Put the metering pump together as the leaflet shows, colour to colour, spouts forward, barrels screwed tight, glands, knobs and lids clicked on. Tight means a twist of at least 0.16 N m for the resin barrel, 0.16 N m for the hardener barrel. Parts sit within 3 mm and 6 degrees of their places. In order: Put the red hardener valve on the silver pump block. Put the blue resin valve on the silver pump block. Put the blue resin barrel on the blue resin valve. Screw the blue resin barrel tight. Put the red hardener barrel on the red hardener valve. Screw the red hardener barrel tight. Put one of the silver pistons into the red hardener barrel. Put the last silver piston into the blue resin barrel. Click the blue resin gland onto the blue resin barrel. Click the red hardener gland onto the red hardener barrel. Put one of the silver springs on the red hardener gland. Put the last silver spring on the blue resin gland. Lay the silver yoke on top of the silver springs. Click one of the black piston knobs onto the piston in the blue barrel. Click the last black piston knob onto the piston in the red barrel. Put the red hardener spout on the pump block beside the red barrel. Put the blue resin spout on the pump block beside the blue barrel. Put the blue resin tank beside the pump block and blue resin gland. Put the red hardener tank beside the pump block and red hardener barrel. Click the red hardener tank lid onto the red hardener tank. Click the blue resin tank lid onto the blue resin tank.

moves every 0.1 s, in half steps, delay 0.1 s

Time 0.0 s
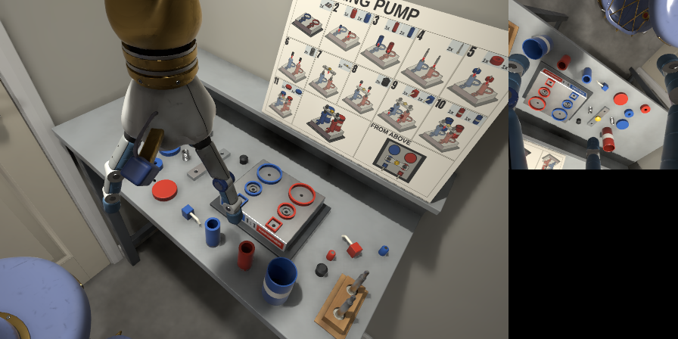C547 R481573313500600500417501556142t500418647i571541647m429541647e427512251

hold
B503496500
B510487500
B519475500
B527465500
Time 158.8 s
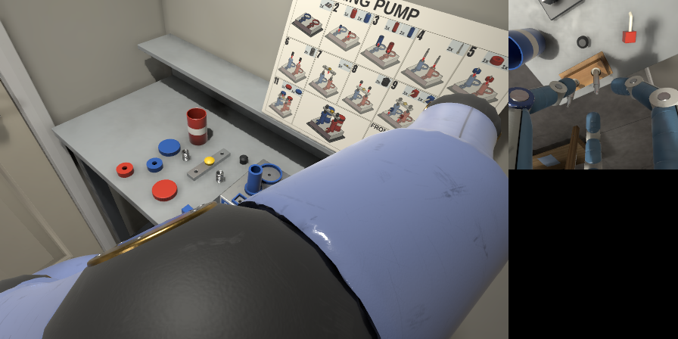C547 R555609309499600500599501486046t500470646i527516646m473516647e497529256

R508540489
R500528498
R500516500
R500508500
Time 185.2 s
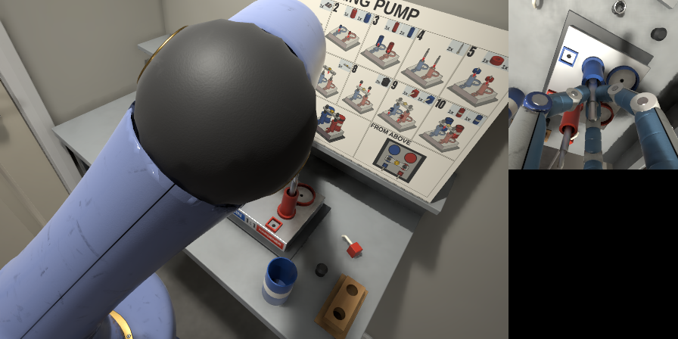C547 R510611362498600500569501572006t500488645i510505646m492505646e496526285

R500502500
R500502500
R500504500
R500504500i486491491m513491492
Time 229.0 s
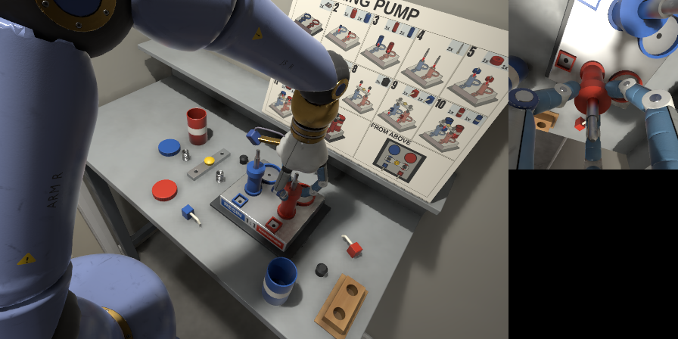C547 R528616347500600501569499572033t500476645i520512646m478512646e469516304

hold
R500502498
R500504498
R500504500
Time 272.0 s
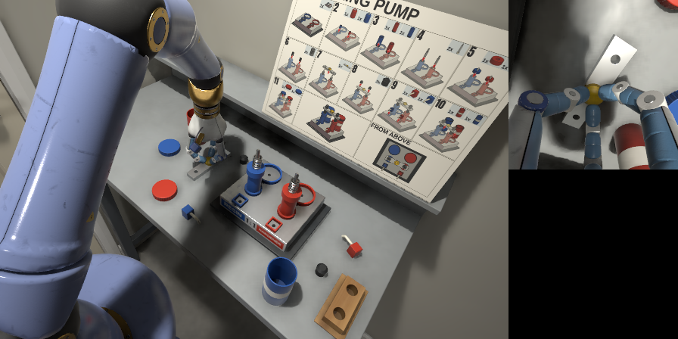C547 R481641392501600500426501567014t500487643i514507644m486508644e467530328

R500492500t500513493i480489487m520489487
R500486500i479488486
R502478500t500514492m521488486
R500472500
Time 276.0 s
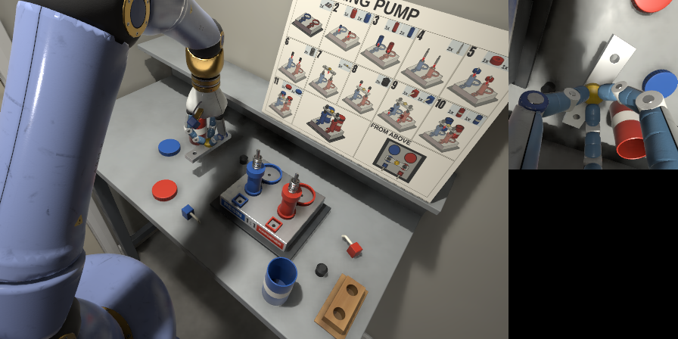C547 R482623392501600500426501567014t500486644i514507645m486507644e465524322

R502464498500506500500
R502464498500514500500
R505464497500520500500
R505466495500524500500
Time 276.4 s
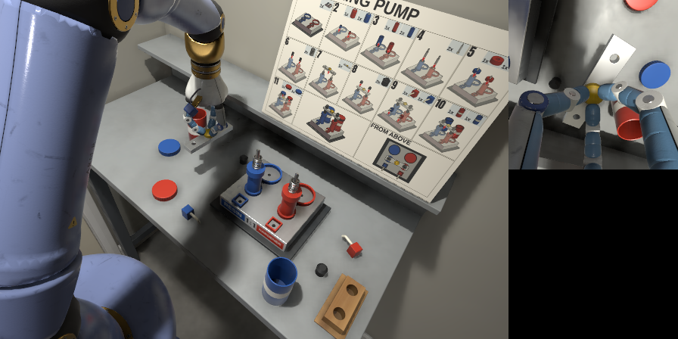C547 R482615392501600500431501572014t500486644i514507645m486507644e464522319

R507466493500526500500
R508466489500526500500
R508466489500526500500
R510466487500526500500
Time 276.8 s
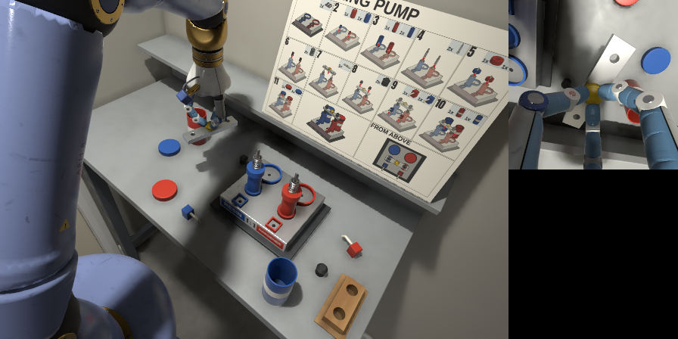C547 R483608390501600500446500584014t500486644i514507645m486507644e462520316

R514468488500526500500
R516472486500526500500
R517474482500524502500
R517474480498524502500
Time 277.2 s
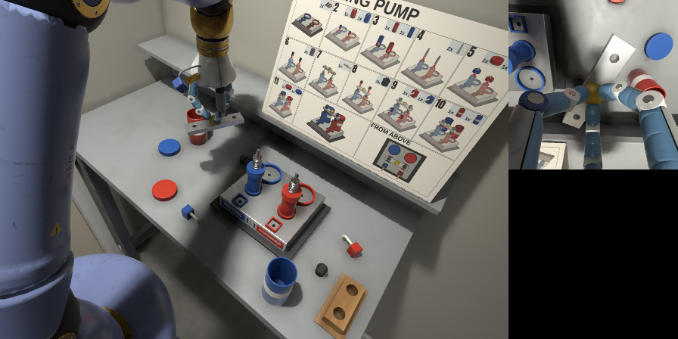C547 R486602387500600500463500593014t500486644i514507645m486507644e461518313

R517476480498526500500
R519478480500526500500
R519478478500526500500
R521480477500526500500
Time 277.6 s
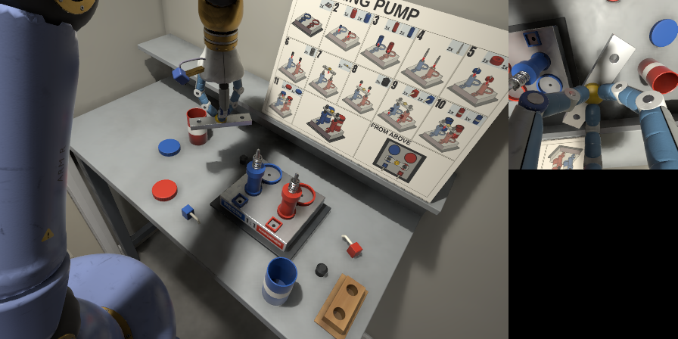C547 R490597383500600500481500598014t500486644i514507645m486507644e460516310

R521482477500526500500
R521482477500526500500
R521482477498524500500
R521486477498524500500
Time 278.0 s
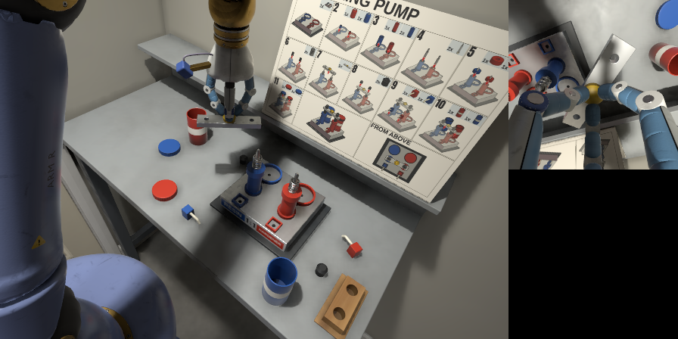C547 R495593378500600500501500600014t500486644i514507645m486507644e460515307

R523488477500526500500
R524488475500526500500
R524488475500526500500
R526492475500526500500
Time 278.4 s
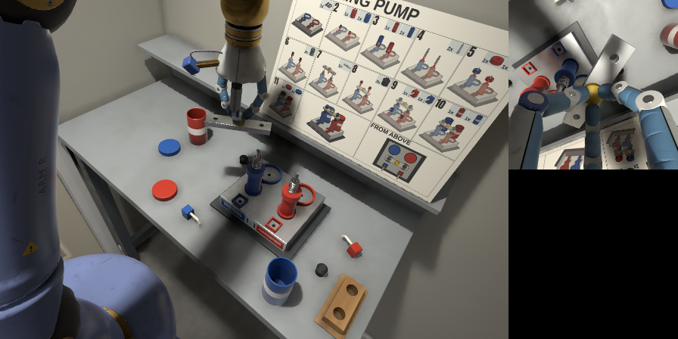C547 R500591373500600500520501598014t500486644i514507645m486507644e460514304

R526494475500524500500
R526496475498524500500
R526498475498526500500
R526498475500526498500
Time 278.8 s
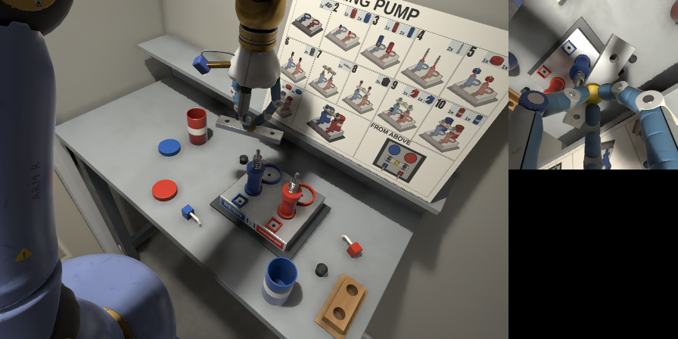C547 R505590368499600499538501593014t500486644i514507645m486507644e460513302

R526498473500526498500
R524498473500526500500
R526500475500526500500
R526500475500524500500
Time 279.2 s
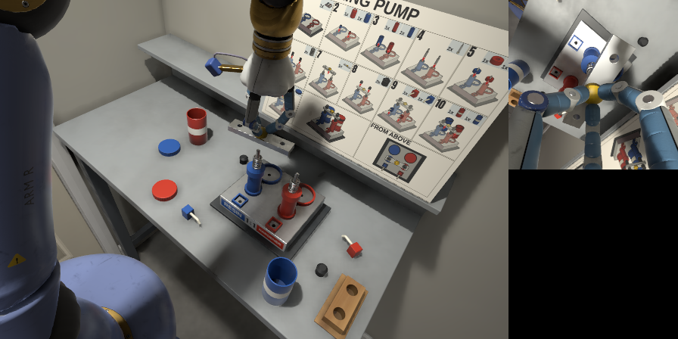C547 R511590362500600500555501583014t500486644i514507645m486507644e461513300

R524500475500520500500
R524500475500512500500
R524502475
R519508480
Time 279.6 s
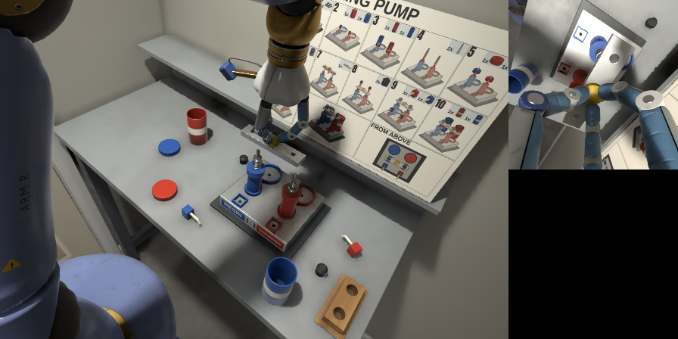C547 R516590357499600500565500576014t500486644i514507645m486507644e462512299

R514516486
R507518491
R503516496
R500512500
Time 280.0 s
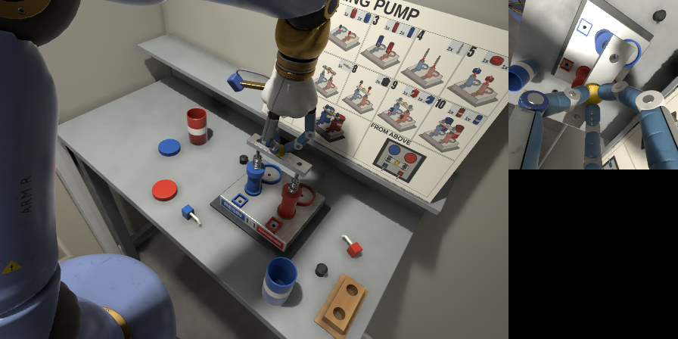C547 R519593354499600500565501576014t500486644i514507645m486507644e463512298

R500508500
R500502500
hold
hold
hold
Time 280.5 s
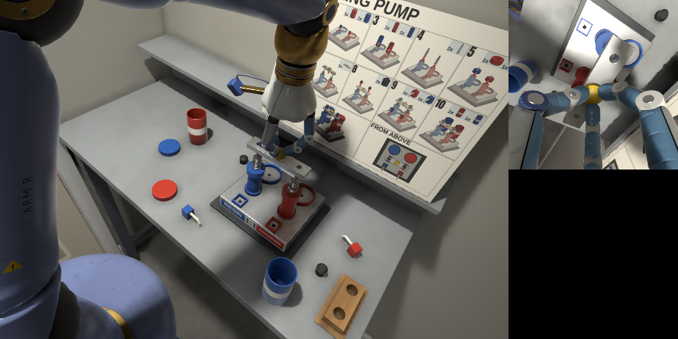C547 R519595355500600500565501576014t500486644i514507645m486507644e463513299

R500500500502502500500
R500500500504502499500
R500500500504502499500
R498502498
R500504498
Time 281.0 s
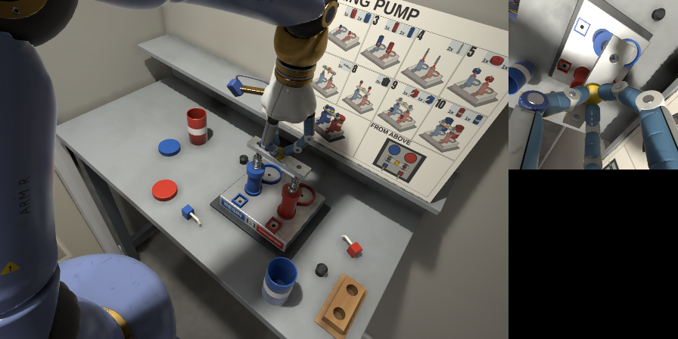C547 R519595355500600502566498575014t500486644i514507645m486507644e463512298

hold
R500502500
hold
R500502500
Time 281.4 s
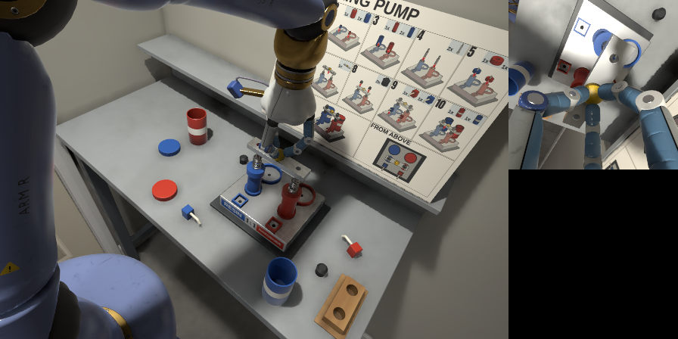C547 R519596354500600502566498575014t500486644i514507645m486507644e463512298

R500502500
R500504500
hold
R500502500
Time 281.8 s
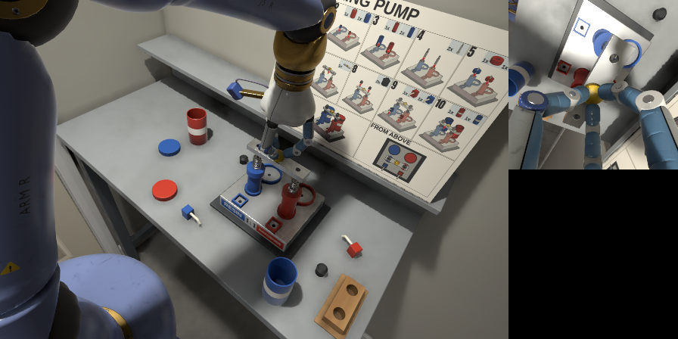C547 R519597355500600502566498575014t500486644i514507645m486507644e463512298

R500502500
R500502500
R498504500
R498504500
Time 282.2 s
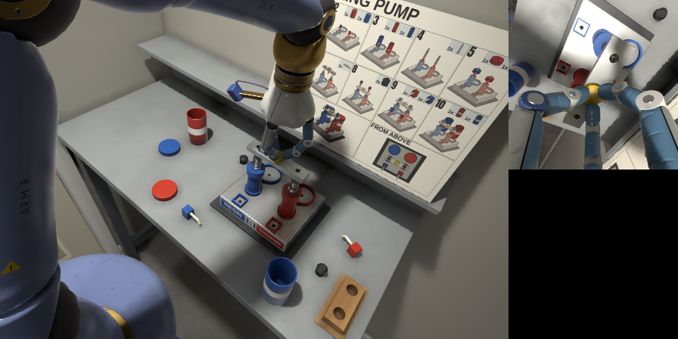C547 R519597355500600502566498575014t500486644i514507645m486507644e463512298

R500504500
R500506500
R500506500
R500506500
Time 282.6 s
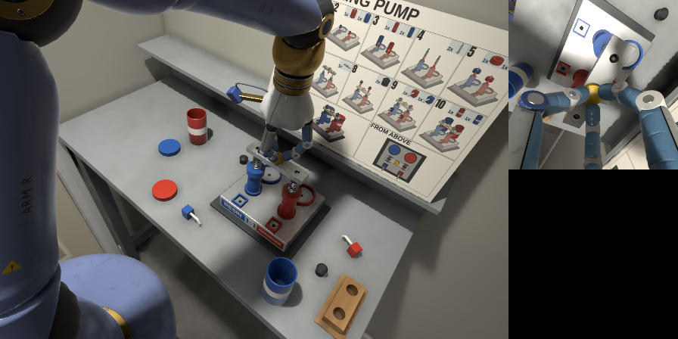C547 R519599355500600502566499575014t500486644i514507645m486507644e463513299

R500506500
R500504500
R500504500
R500504498
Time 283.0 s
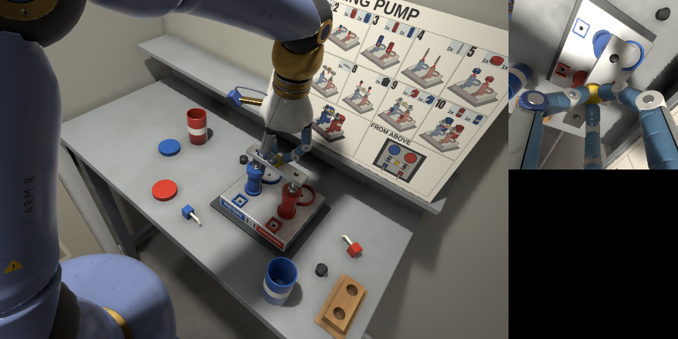C547 R519600355500600502566498575014t500486644i514507645m486507644e463513299

R500504498
R500504500
hold
R500502500
